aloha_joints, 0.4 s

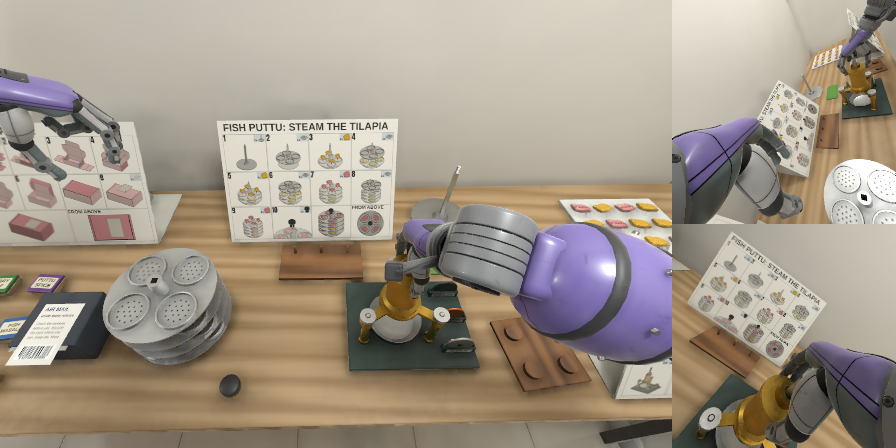R joints 50 48 -59 137 25 -94 69, 369 -121 204, 0 1 -100, 100 2 0, 59, tips 14 10 124, 24 84 126, 6 84 125, -11 43 56. L joints 103 77 -83 92 113 -70 -37, 449 355 364, 0 0 -100, -64 77 0, 52, tips 15 -13 125, 24 -80 125, 6 -80 125, -10 -40 66. Torso joints 527. Base. Head 0 48. Camera 97 0 621, 67 0 -74, 0 -100 0
[1.804, 1.351, -1.450, 1.610, 1.970, -1.214, -0.653, 0.54, 0.015, -0.013, 0.125, 0.024, -0.080, 0.125, 0.006, -0.080, 0.125, -0.010, -0.040, 0.066, 0.879, 0.833, -1.034, 2.393, 0.445, -1.633, 1.206, 0.61, 0.014, 0.010, 0.124, 0.024, 0.084, 0.126, 0.006, 0.084, 0.125, -0.011, 0.043, 0.056, 0.527, 0.000, 0.000, 0.000, -0.001, 0.838]

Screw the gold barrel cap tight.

[1.803, 1.351, -1.450, 1.609, 1.971, -1.214, -0.654, 0.54, 0.015, -0.013, 0.125, 0.024, -0.079, 0.125, 0.006, -0.080, 0.125, -0.010, -0.040, 0.066, 0.885, 0.827, -1.041, 2.392, 0.443, -1.640, 1.196, 0.62, 0.014, 0.009, 0.124, 0.024, 0.085, 0.126, 0.006, 0.085, 0.125, -0.011, 0.043, 0.056, 0.527, 0.000, 0.000, 0.000, -0.001, 0.837]
